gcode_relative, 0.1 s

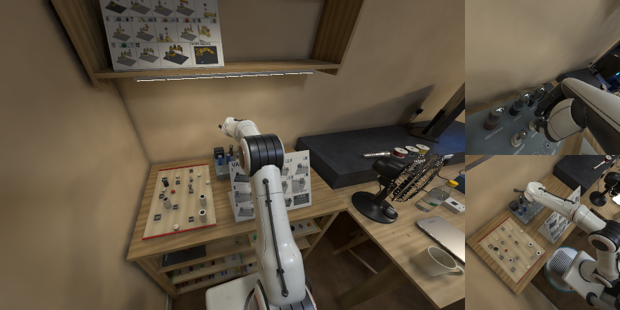R 799 -176 941, 8 -6 -100, 44 -89 9, 7, tips 20 52 176, 34 78 178, 8 83 178, -14 62 79, -31 60 72. Base. Camera 25 133 1545, 77 -21 -61, -27 -96 0

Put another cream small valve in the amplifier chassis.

G91 G1 X-1.0 Y-0.3 Z0.4 A0.0 B0.0 C0.0 S0.0
